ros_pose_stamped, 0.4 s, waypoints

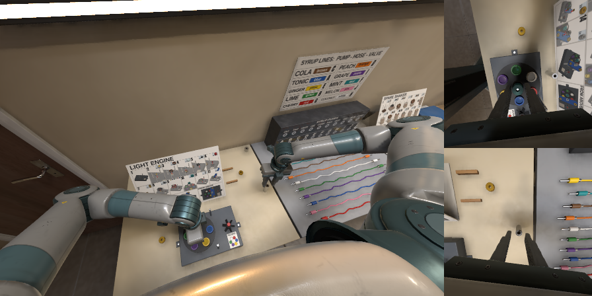R 404 -359 95, 0 0 -100, -18 -98 0, 38. L 284 34 126, 0 0 -100, 100 1 0, 37. Base. Camera 129 -24 810, 62 -18 -76, -28 -96 0
right_pose: {position: {x: 0.4040, y: -0.3587, z: 0.0952}, orientation: {x: -0.996, y: 0.092, z: 0.000, w: 0.001}}
right_gripper: {position: 0.0376}
left_pose: {position: {x: 0.2842, y: 0.0337, z: 0.1259}, orientation: {x: -0.702, y: -0.712, z: 0.000, w: 0.002}}
left_gripper: {position: 0.0370}
base: {forward: 0.0000, left: 0.0000, turn_left: 0.000}

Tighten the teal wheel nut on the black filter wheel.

right_pose: {position: {x: 0.4040, y: -0.3589, z: 0.0951}, orientation: {x: -0.996, y: 0.092, z: 0.000, w: 0.001}}
left_pose: {position: {x: 0.2842, y: 0.0350, z: 0.1256}, orientation: {x: -0.250, y: -0.968, z: -0.001, w: -0.001}}
base: {forward: 0.0002, left: 0.0000, turn_left: 0.000}
